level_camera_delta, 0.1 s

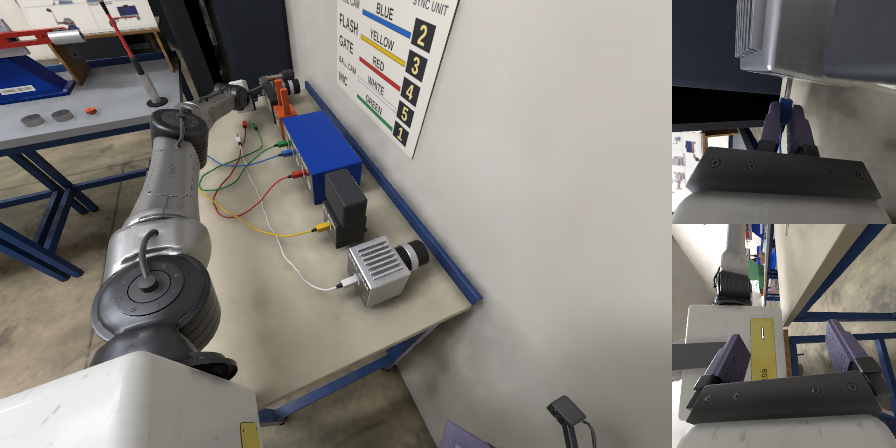R 140 390 -32, -84 19 51, 31 94 16, 94. L -315 420 933, 6 40 91, 16 90 -41, 13. Base. Head 69 52. Camera 1271, 0 78 62, 100 0 0

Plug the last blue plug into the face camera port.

R500500500 L503500501500500500487 E499500
